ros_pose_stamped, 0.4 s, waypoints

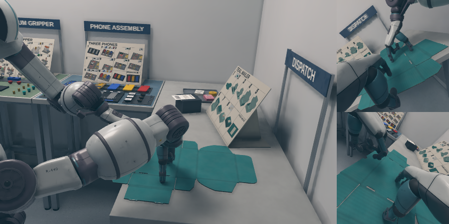R 729 -49 870, -1 -4 -100, 14 99 -4, 69, tips 24 3 154, 23 131 152, 9 54 86. L 579 54 889, 15 -1 -99, -99 7 -15, 26, tips 24 -26 133, 25 -90 135, 8 -54 93. Base. Camera 706 -994 1447, 2 93 -36, 100 -1 4
right_pose: {position: {x: 0.7293, y: -0.0494, z: 0.8698}, orientation: {x: -0.070, y: -0.997, z: 0.020, w: 0.004}}
right_gripper: {position: 0.0691}
right_thumb: {thumb_x: 0.0237, thumb_y: 0.0031, thumb_z: 0.1542}
right_index: {index_x: 0.0229, index_y: 0.1308, index_z: 0.1516}
right_middle: {middle_x: 0.0089, middle_y: 0.0544, middle_z: 0.0858}
left_pose: {position: {x: 0.5789, y: 0.0542, z: 0.8886}, orientation: {x: -0.679, y: 0.730, z: -0.053, w: 0.052}}
left_gripper: {position: 0.0255}
left_thumb: {thumb_x: 0.0241, thumb_y: -0.0263, thumb_z: 0.1329}
left_index: {index_x: 0.0252, index_y: -0.0900, index_z: 0.1353}
left_middle: {middle_x: 0.0083, middle_y: -0.0544, middle_z: 0.0927}
base: {forward: 0.0000, left: 0.0000, turn_left: 0.000}

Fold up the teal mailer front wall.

right_pose: {position: {x: 0.7411, y: -0.0655, z: 0.8518}, orientation: {x: -0.073, y: -0.996, z: 0.043, w: 0.004}}
right_gripper: {position: 0.0536}
right_thumb: {thumb_x: 0.0214, thumb_y: 0.0023, thumb_z: 0.1542}
right_index: {index_x: 0.0213, index_y: 0.1138, index_z: 0.1552}
right_middle: {middle_x: 0.0089, middle_y: 0.0543, middle_z: 0.0850}
left_pose: {position: {x: 0.5890, y: 0.0601, z: 0.8826}, orientation: {x: -0.668, y: 0.740, z: -0.054, w: 0.048}}
left_gripper: {position: 0.0256}
left_thumb: {thumb_x: 0.0244, thumb_y: -0.0262, thumb_z: 0.1337}
left_index: {index_x: 0.0252, index_y: -0.0901, index_z: 0.1354}
left_middle: {middle_x: 0.0082, middle_y: -0.0536, middle_z: 0.0937}
base: {forward: 0.0002, left: 0.0005, turn_left: 0.002}
